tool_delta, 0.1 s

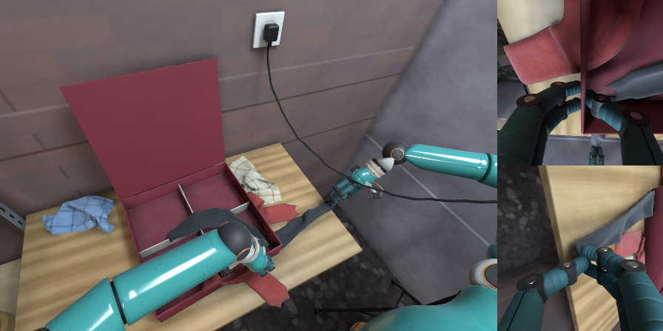R 344 665 444, -57 79 -23, -73 -62 -29, 0, tips 0 1 140, 12 9 147, -12 9 147. L 95 657 238, 37 91 19, -46 0 89, 0, tips 0 10 145, 12 -5 145, -12 -3 145. Base. Camera 1447, 6 75 65, 100 -8 0

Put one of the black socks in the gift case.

R524517507511498505501t500519486i500473484m500473485 L500500499499500500501t500470482i500524486m500525484
